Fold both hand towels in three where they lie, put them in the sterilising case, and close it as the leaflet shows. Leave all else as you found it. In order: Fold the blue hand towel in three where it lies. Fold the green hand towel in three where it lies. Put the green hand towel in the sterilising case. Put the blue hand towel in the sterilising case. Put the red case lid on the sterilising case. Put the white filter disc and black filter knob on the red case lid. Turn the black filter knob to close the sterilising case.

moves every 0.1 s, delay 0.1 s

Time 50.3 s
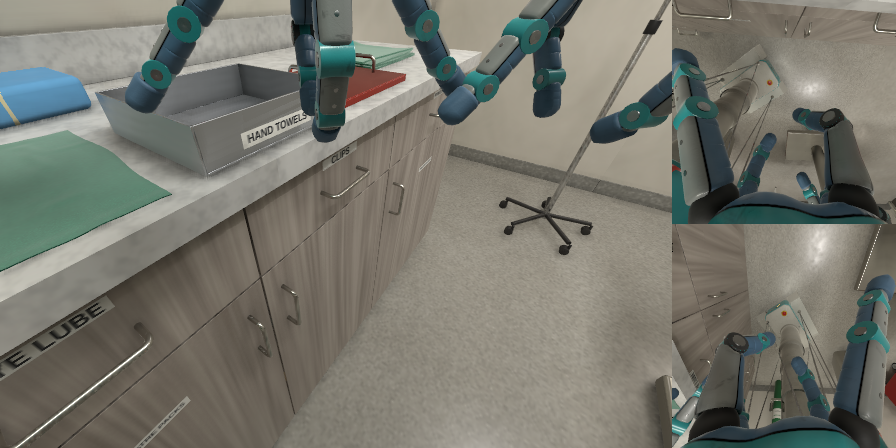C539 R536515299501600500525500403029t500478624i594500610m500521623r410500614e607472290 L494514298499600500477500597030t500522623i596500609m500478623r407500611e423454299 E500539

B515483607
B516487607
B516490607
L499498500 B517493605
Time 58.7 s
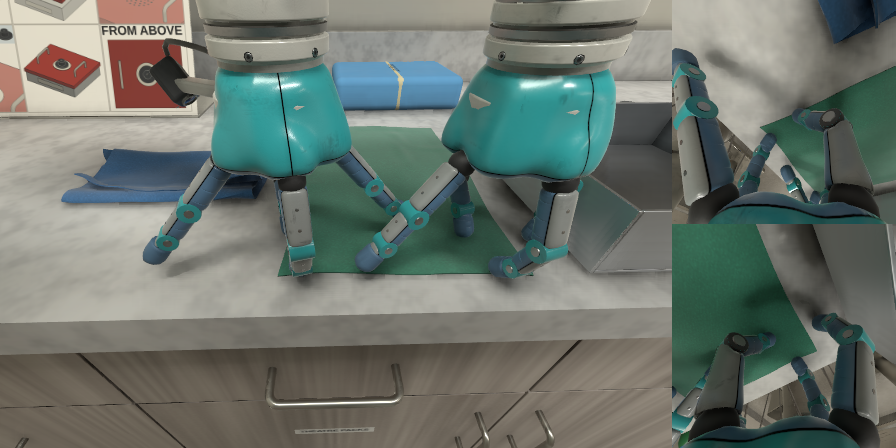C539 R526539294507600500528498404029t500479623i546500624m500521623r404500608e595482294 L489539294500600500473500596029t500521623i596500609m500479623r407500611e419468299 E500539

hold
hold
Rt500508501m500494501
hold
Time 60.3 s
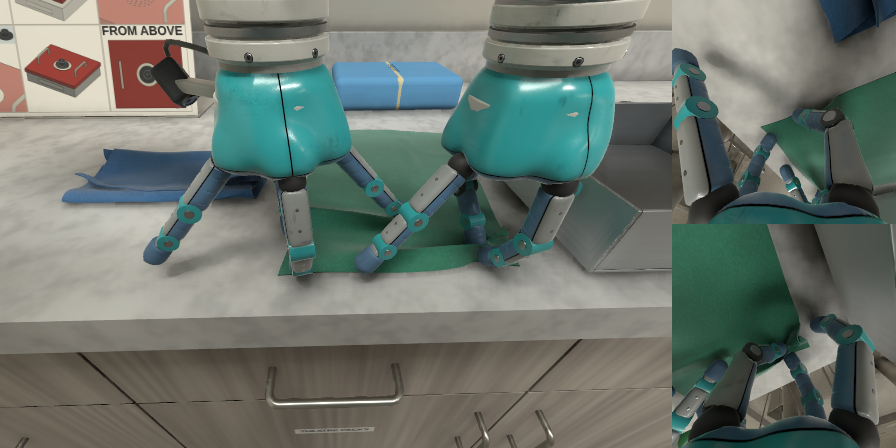C539 R526539294507600500528498404000t500495622i545500623m500508623r404500608e595482294 L489539294500600500473500596028t500521623i596500609m500479623r407500611e419468299 E500539

Lt500495500m500505500
Lt500495500m500505500
Lt500495500m500505500
L500499499t500496500m500505500
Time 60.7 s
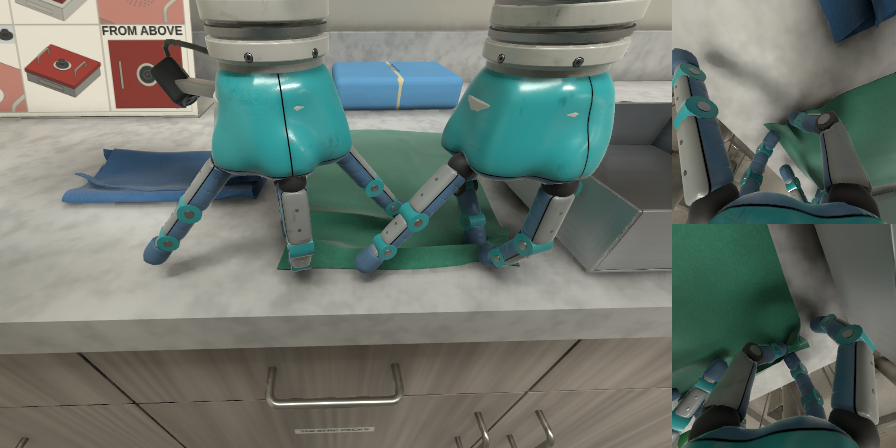C539 R526539294507600500528498404000t500495622i545500623m500508622r404500608e595482294 L489539294500600500473500596016t500515623i596500609m500485623r407500611e419468299 E500539

Lt500495500m500505500
Lt500496500m500505500
Lt500496500m500505500
Lt500496500m500505500
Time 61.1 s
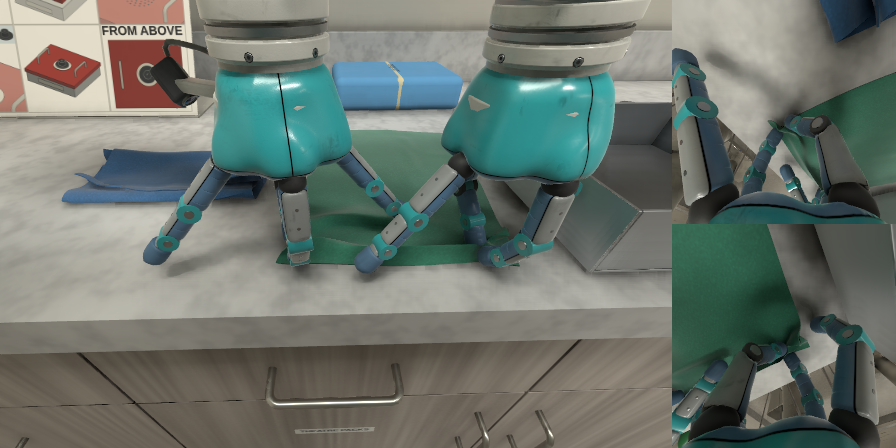C539 R526539294507600500528498404000t500495622i545500623m500508622r404500608e595482294 L489539294500600500473500596006t500510623i596500609m500491623r407500611e419468299 E500539

Lt500496500m500505500
Lt500495500m500505500
Lt500495500m500506501
Lt500494500m500505502
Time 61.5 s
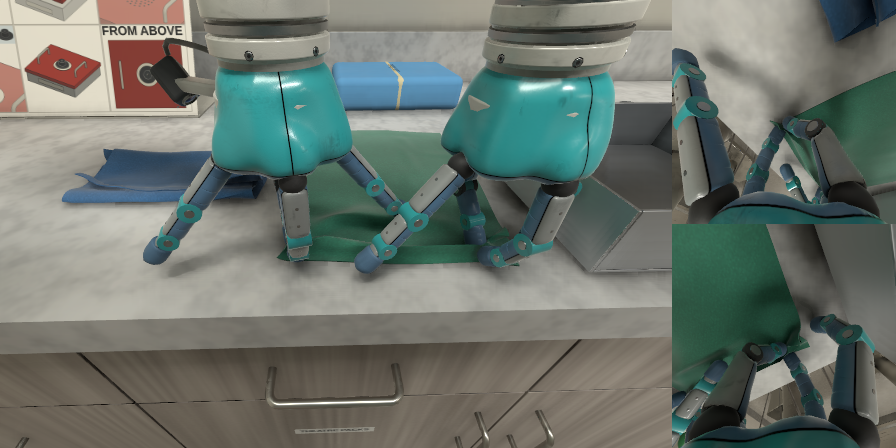C539 R526539294507600500528498404000t500495622i545500623m500508622r404500608e595482294 L489538294500600500473500596001t500507624i596500609m500493624r407500611e419468299 E500539

Lt500494497m500507496r497500497
Lt500489494i498500502m500513493r499500499
Lt500491495i502500498m500513494r501500501
Lt500498498i502500498m500498500
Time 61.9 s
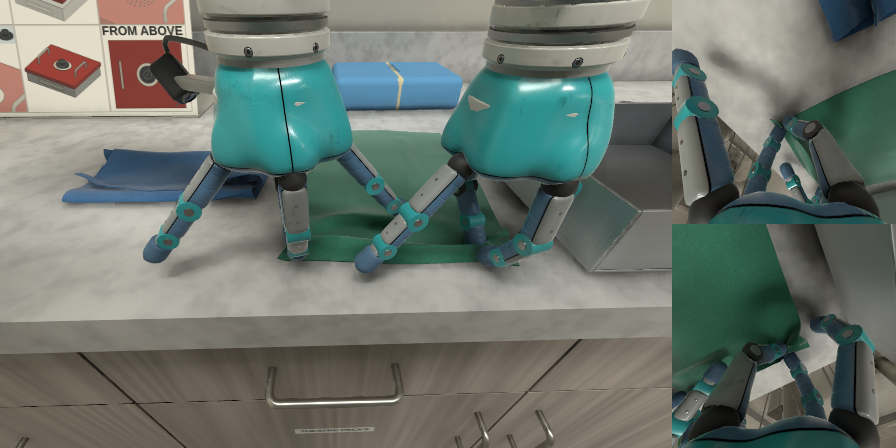C539 R526539294507600500528498404000t500495622i545500623m500508622r404500608e595482294 L489538294500600500473500596000t500508625i595500609m500494625r408500613e419468299 E500539

Lt500497498i502500498
Lm500498500
Lt500495497m500498500
hold
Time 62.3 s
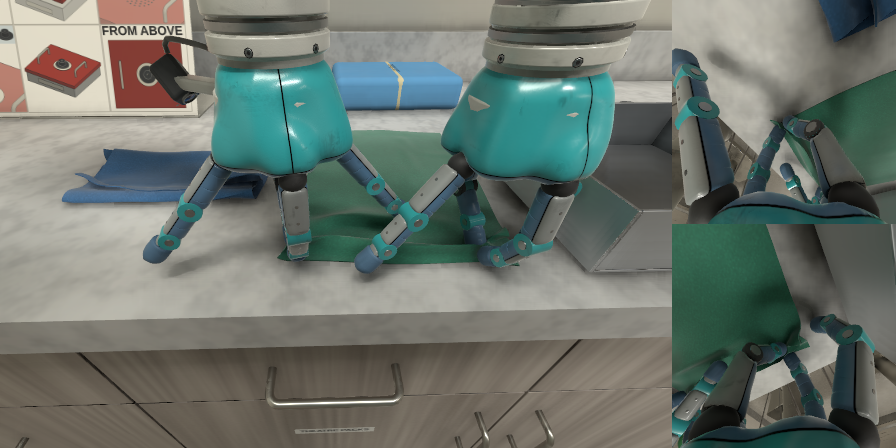C539 R526539294507600500528498404000t500495622i545500623m500508622r404500608e595482294 L489538294500600500473500596001t500508624i596500609m500493625r408500613e419468299 E500539

hold
Lt500495497m500500499
hold
Lt500495497m500501499
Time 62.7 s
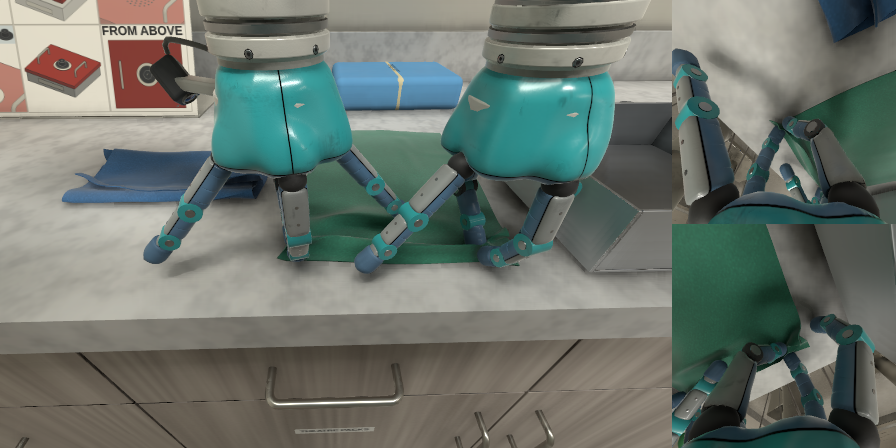C539 R526539294507600500528498404000t500495622i545500623m500508622r404500608e595482294 L489538294500600500473500596001t500507624i596500609m500493624r408500613e419468299 E500539

Lm500503498
hold
hold
R501494501 L500495500m500504498
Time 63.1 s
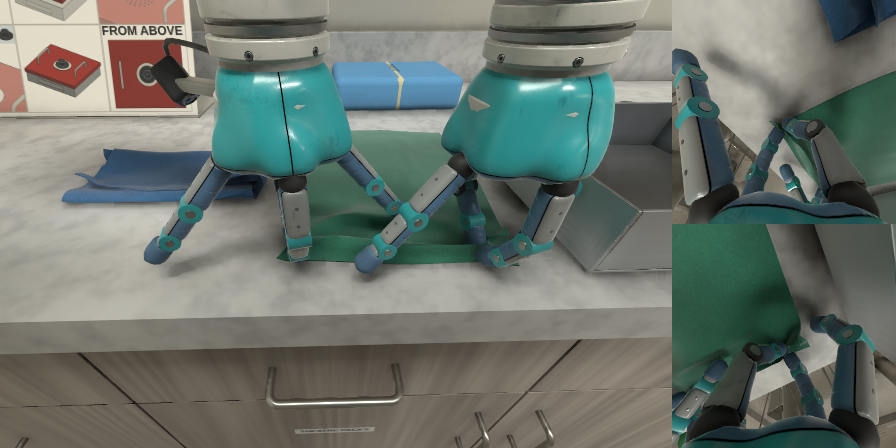C539 R526539294507600500528498404000t500495622i545500623m500508623r404500608e595482294 L489539294500600500473500596001t500506623i596500609m500492623r408500613e419468299 E500539

R501488502 L500489501
R501483505 L501483504
R501481507 L501481507
R501482511 L500481511
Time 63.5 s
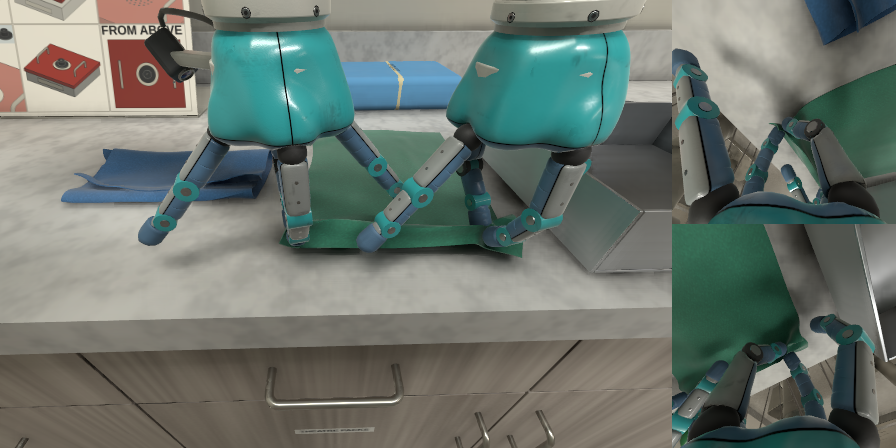C539 R527533296507600500527498404000t500495622i545500623m500508623r404500608e595479295 L489533296500600500473500596001t500506623i596500609m500492623r408500613e419465299 E500539

R500483514 L500483514
R500485517 L500486517
R500488519 L500489519
R501493520 L500493521
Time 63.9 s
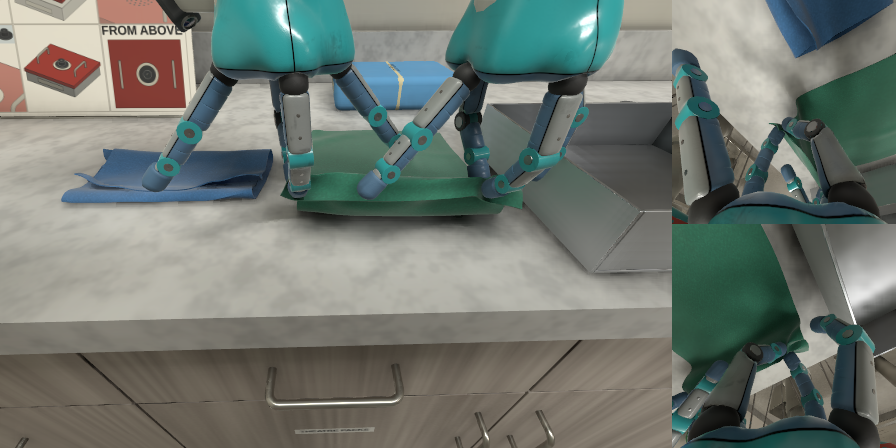C539 R527528303507600500527498404000t500495622i545500623m500508623r404500608e595475295 L489527304500600500473500596001t500506623i596500609m500492623r408500613e418462299 E500539

R500497521 L500497521
R500500520501500500500 L499501520
R500502517 L499503518
R500502510 L500501510
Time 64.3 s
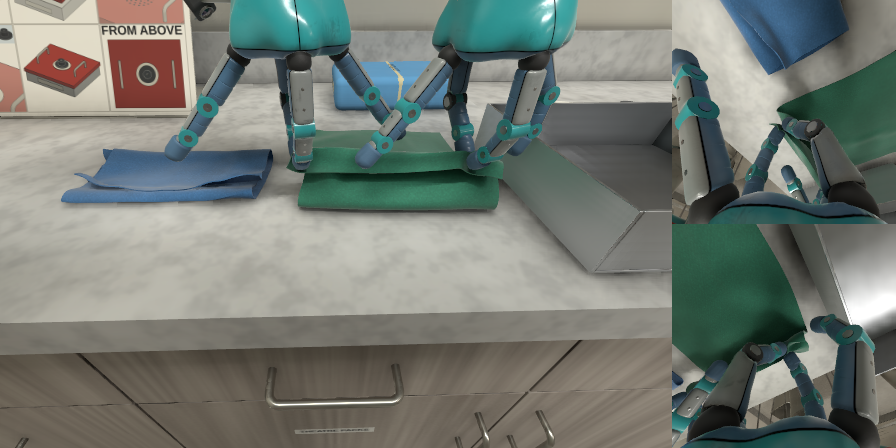C539 R527528312507600500527498404000t500495622i545500623m500508623r404500608e594475296 L489528313500600499473501596001t500506623i596500609m500492623r408500613e419463299 E500539

L500499503
hold
hold
hold
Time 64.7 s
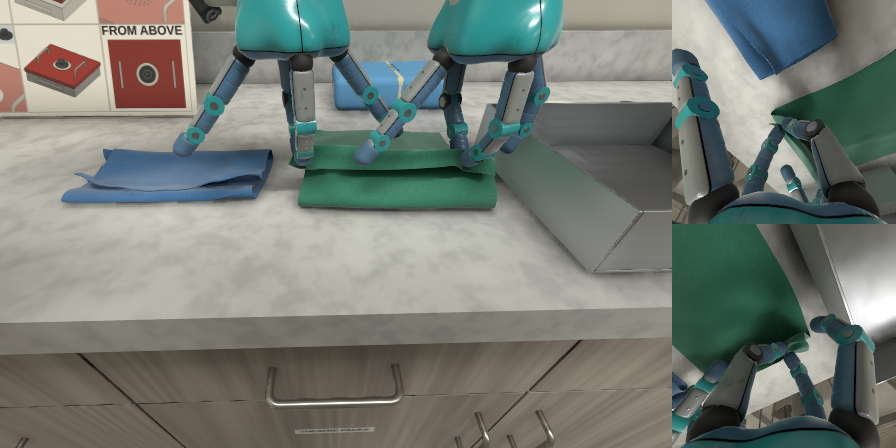C539 R527528313507600501527499404000t500495622i545500623m500508623r404500608e593475296 L489528314500600500473500596001t500506623i596500609m500492623r408500613e419463299 E500539

hold
L500499498
hold
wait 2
R500502506503500500500 L501502506503500502500
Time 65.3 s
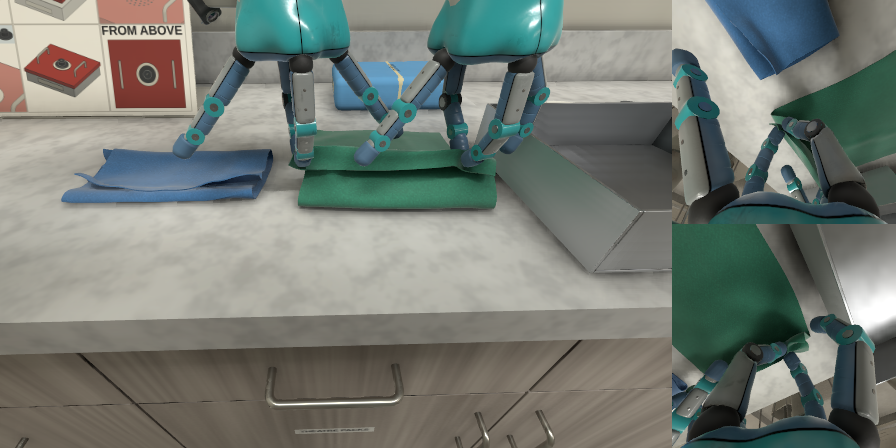C539 R527528313507600501527499404000t500495622i545500623m500508623r404500608e593475296 L489528313500600500473500596001t500506623i596500609m500492623r408500613e419463299 E500539

R500506513506500500500 L501505513506500504500
R500508515507500500500 L501508516507500504500
R499509514507500500500 L500510515508500504500
R499510513508500501500 L499510513508499504500
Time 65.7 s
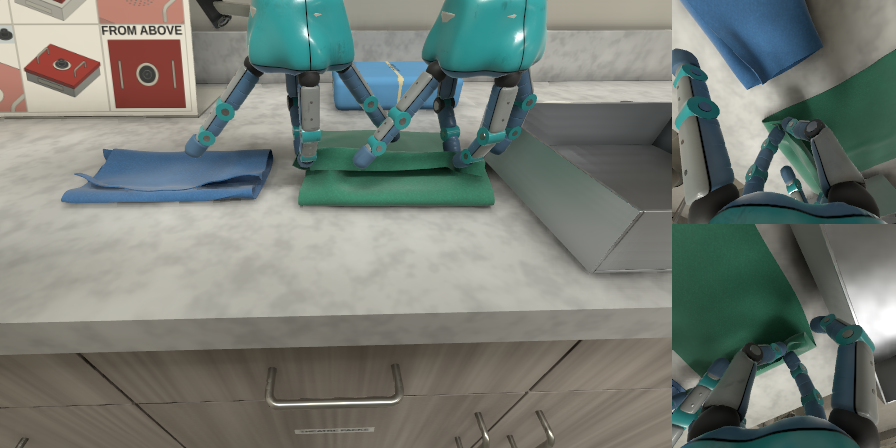C539 R526532320507599510527508404000t500495622i545500623m500508623r404500608e593476296 L489532320494599509473489596001t500506623i596500609m500492623r408500613e424464299 E500539

R500510511508500501500 L500509510507499504500
R500506506 L500505506505500503500
R500501501502500500500
hold
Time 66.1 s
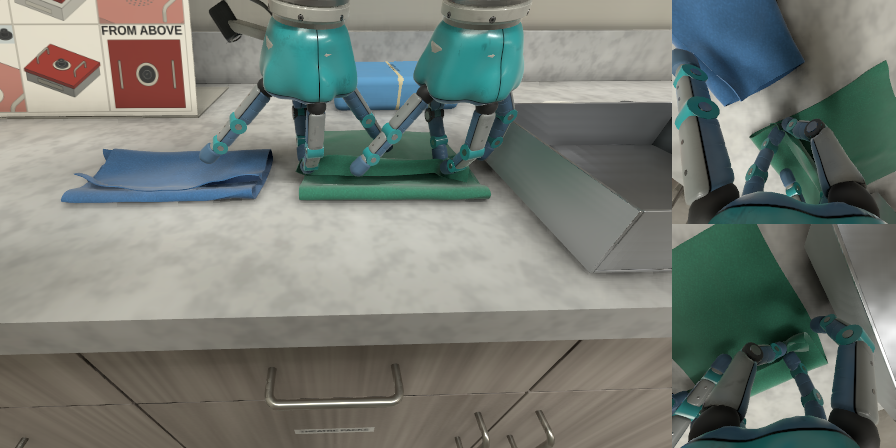C539 R526536323506598517527515405000t500495622i545500623m500508623r404500608e593478296 L489535324490598517473481595001t500506623i596500609m500492623r408500613e426464299 E500539

L500499498
hold
hold
R500497495 L500498495
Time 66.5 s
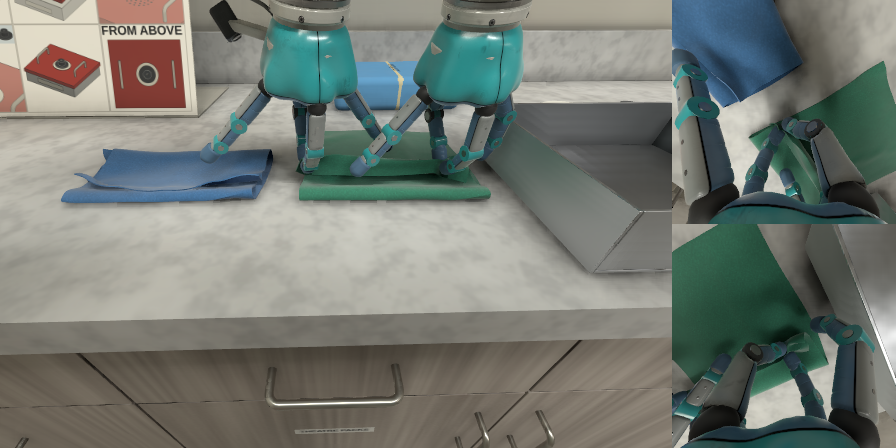C539 R526536323506598517527515405000t500495622i545500623m500508623r404500608e593478295 L489535323490598517473481595001t500506623i596500609m500492623r408500613e426464299 E500539

R500497491 L500497490
R500499490 L500498488
R500501490 L501500488
L500501492
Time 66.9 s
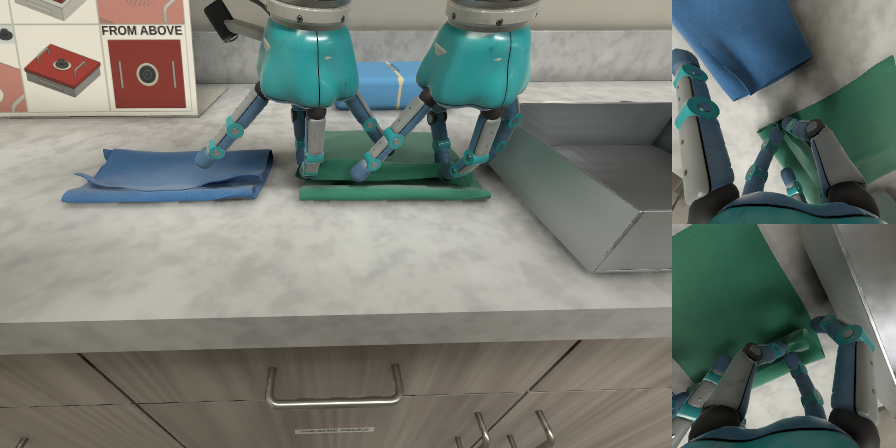C539 R526536320506598518527515405000t500495622i545500623m500508623r404500608e594478295 L489535319490598517473481595001t500506623i596500609m500492623r408500613e426464299 E500539

R500499497 L500500497
hold
hold
R500497503 L500496503
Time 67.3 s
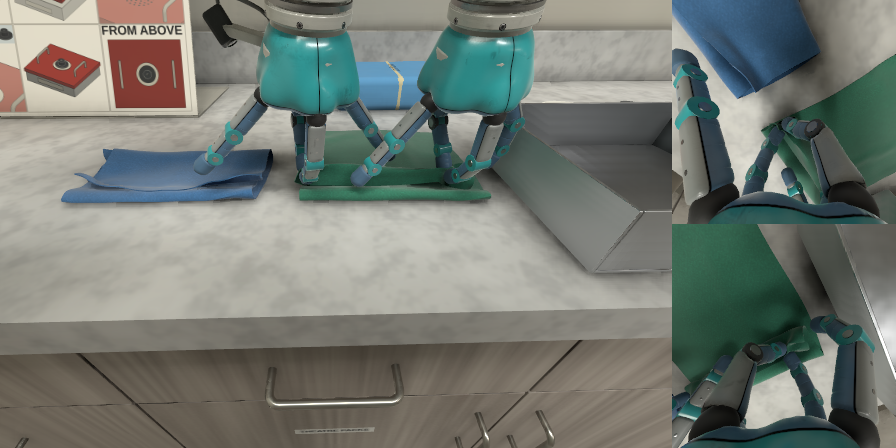C539 R526536319507598517527515405000t500495622i545500623m500508623r404500608e594478295 L489536319490598517473481595001t500506623i596500609m500492623r408500613e426464299 E500539

R500496507 L500495508
R500496508 L500496509
R500498507 L500499508
R500498504 L500499504
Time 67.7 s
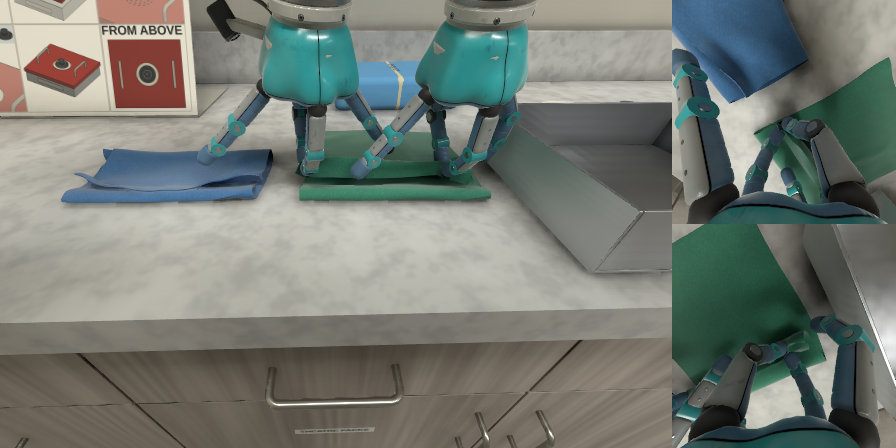C539 R526535322507598517527515405000t500495622i545500623m500508623r404500608e593478295 L489535322490598516473481595001t500506623i596500609m500492623r408500613e426464299 E500539

hold
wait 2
Lt500503500m500498500
hold
hold
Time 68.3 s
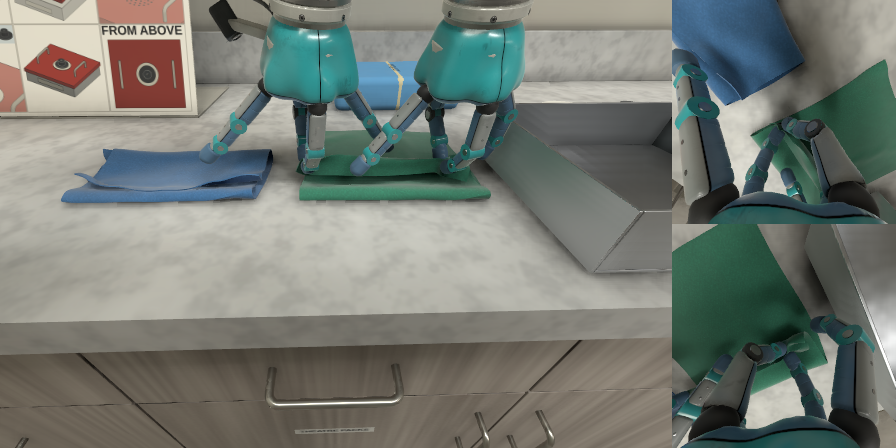C539 R526535323506598517527515405000t500495622i545500623m500508623r404500608e593478295 L489535323490598516473481595002t500507623i596500609m500491623r408500613e426464299 E500539

Lt500503500m500498500
Lt500503500m500498500
Lt500503500m500498500
Lt500503500m500498500
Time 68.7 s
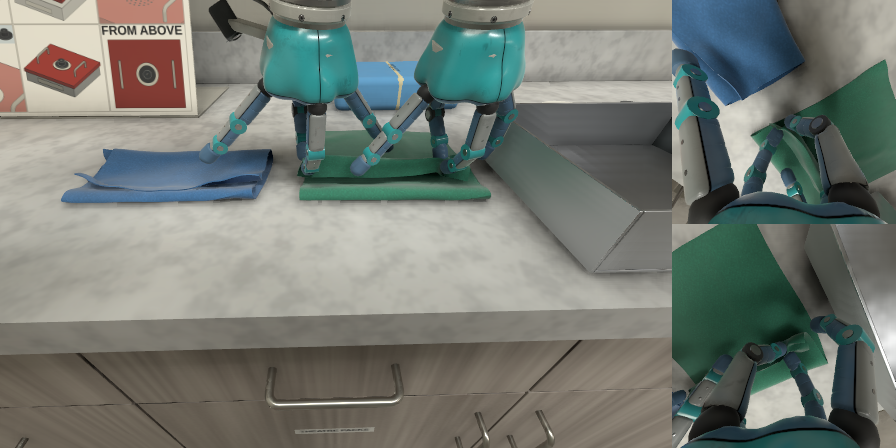C539 R526535323507598517527515405000t500495622i545500623m500508623r404500608e593478295 L489535323490598516473481595009t500511623i596500609m500489623r408500613e426464299 E500539

Lt500503500m500498500
Lt500503500m500498500
Lt500503500m500498500
Lt500503500m500498500
